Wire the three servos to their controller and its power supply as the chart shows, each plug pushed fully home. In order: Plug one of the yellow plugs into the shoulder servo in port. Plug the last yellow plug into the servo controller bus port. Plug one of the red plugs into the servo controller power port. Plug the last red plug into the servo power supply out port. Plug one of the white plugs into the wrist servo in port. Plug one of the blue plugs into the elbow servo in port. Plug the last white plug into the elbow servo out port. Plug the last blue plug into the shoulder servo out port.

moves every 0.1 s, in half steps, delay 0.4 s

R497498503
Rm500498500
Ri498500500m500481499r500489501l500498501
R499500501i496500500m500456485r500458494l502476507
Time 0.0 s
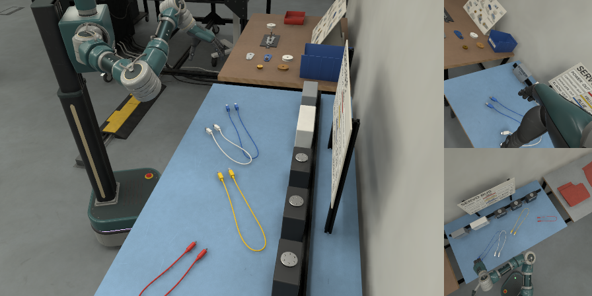C539 R480642568500600500599500514096t515488623i521606624m504606625r487607622l472604602e434625491

Ri495500500m502445462r502437467l506446496
Rm502459456r503450448l507439468
Ri498500500m502483469l505462455
Rl501489465
Rm500499494l500500486
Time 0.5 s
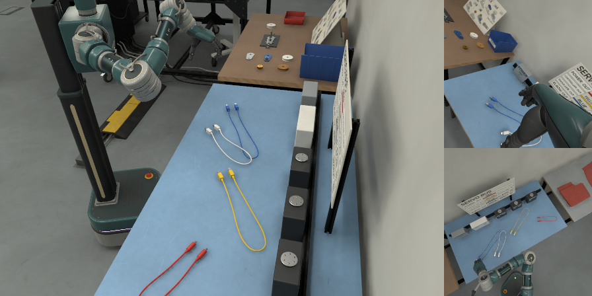C539 R481642568500600500599500514080t515488623i517606624m504561609r488562613l474576609e434625491

Rm500500496r500501495l501500495
R497494503l501501497
R497480503l500501497e497482497
R497462503r500500499l500501499e497466497
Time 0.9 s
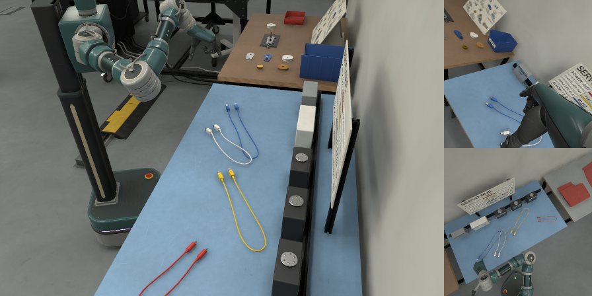C539 R481642568500600500599500514072t515488623i515605624m506543577r490540571l478538563e434625491

R497450503e499456499
R497452503e499458499
R499456501e497460497
R499460501e497462500
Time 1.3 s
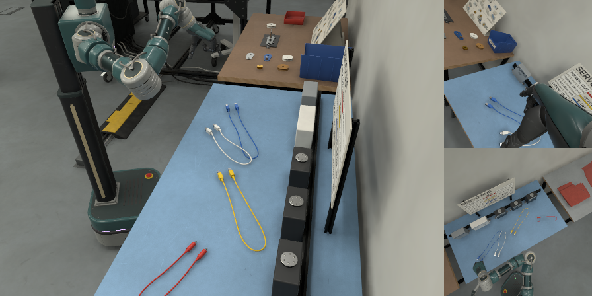C539 R481638568500600500599500514072t515488623i515605624m506544575r490541566l479539560e434621491

R497468503e494464494
hold
R496496501
hold
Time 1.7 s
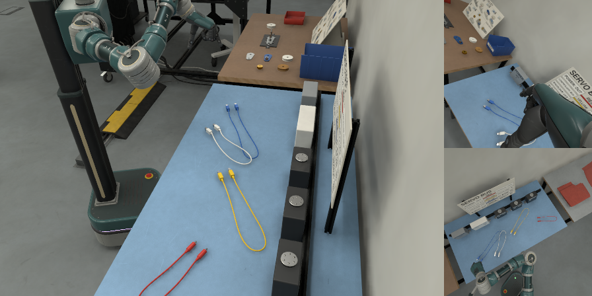C539 R481628568500600500599500514072t515488623i515605624m506544575r490540566l479539560e434612491

hold
hold
hold
B501497498
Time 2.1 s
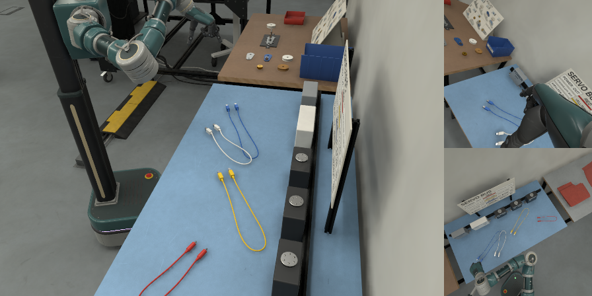C539 R480627568500600500599500514072t515488623i515606624m506544575r490540566l479539560e434609491

B502492495
B504485492
B506479488
B508473485
B509468482
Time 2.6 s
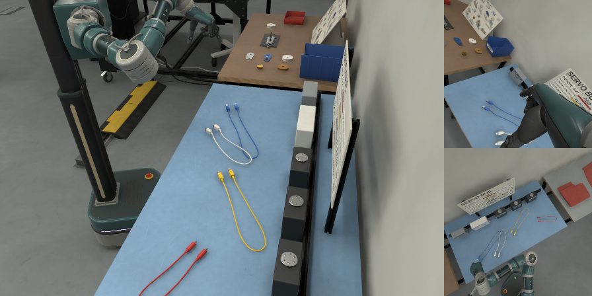C539 R481626567500600500599500514072t515488623i515606624m506544575r490540566l479539560e434609489

B510464479
B510460477
B511456475
B512453473
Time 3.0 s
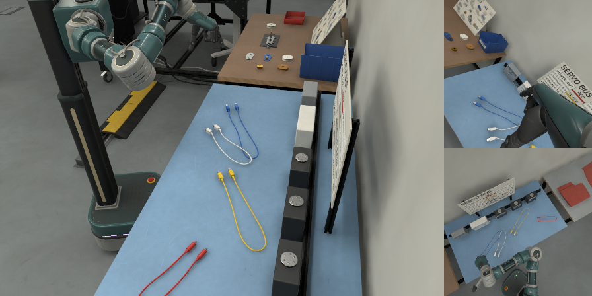C539 R484626550500600500600500509072t515488623i515606624m506544575r490540566l479539560e433609475

B513450471
B513449470
B513448470
B513448470
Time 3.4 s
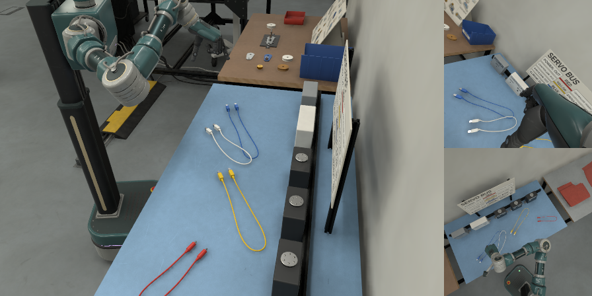C539 R487626523500600500600500502072t515488623i515606624m506544575r490540566l479539560e431609452

B514448471
B513450471
B513452472
B512454474
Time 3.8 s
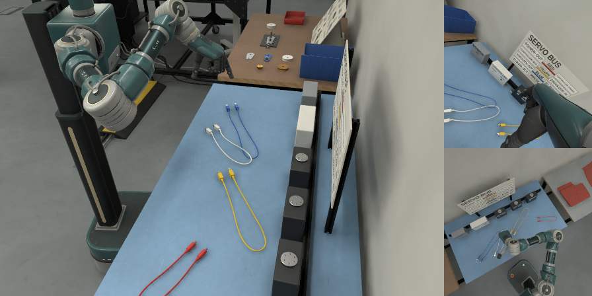C539 R489626490500600500600500493072t515488623i515606624m506544575r490540566l479539560e427609424

B511457476
B510461478
B509466480
B508471483
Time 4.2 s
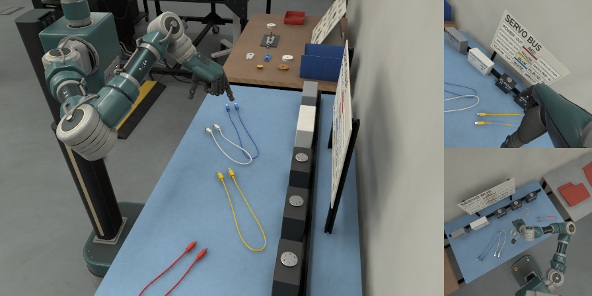C539 R488626459500600500599500485072t515488623i515606624m506544575r490540566l479539560e421609399

B507477486
B505482490
B504488493
B502494496
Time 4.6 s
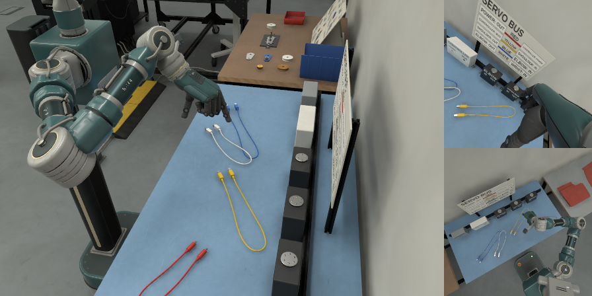C539 R485626436500600500598500479072t515488623i515606624m506544575r490540566l479539560e415609381

hold
hold
hold
hold
